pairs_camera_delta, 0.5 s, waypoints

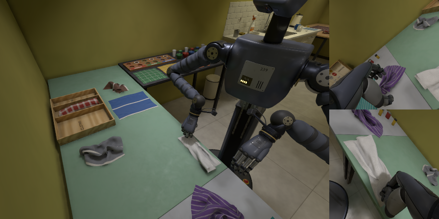R 158 162 970, 5 71 70, -53 61 -58, 0, tips 21 44 80, 18 46 124, 6 44 75, -10 40 66, -22 38 60. L 301 212 641, -14 83 55, 83 -20 51, 60, tips 15 -9 124, 21 -84 125, 4 -84 125, -13 -85 122, -28 -87 109. Base. Camera 732, 2 -79 -61

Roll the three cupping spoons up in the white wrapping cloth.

R: position x=+4 y=-1 z=+3 rotation rx=+0.1 ry=+0.0 rz=+0.0 thumb thumb_x=+0 thumb_y=+1 thumb_z=+0 index index_x=-1 index_y=+5 index_z=+2 middle middle_x=+0 middle_y=+0 middle_z=+0 ring ring_x=+0 ring_y=+0 ring_z=+0 little little_x=+0 little_y=+0 little_z=+0 | L: thumb thumb_x=+0 thumb_y=+0 thumb_z=+0 index index_x=+0 index_y=+0 index_z=+0 middle middle_x=+0 middle_y=+0 middle_z=+0 ring ring_x=+0 ring_y=+0 ring_z=+0 little little_x=+0 little_y=+1 little_z=+0 | base forward=+0 left=+0 turn_left=+0.0
